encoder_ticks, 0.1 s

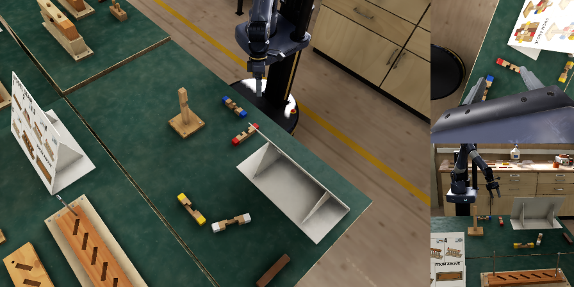R joints -47 31 92 14 38 76, 380 388 987, 12 34 -93, 61 72 34, 77. Torso joints 519. Base. Camera 1005 1039 1902, -30 -47 -83, -84 54 0
1517,2398,3095,2206,2486,2916,77,519,0,0,2048

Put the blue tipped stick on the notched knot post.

1579,2409,3137,2320,2464,2841,73,519,0,0,2048
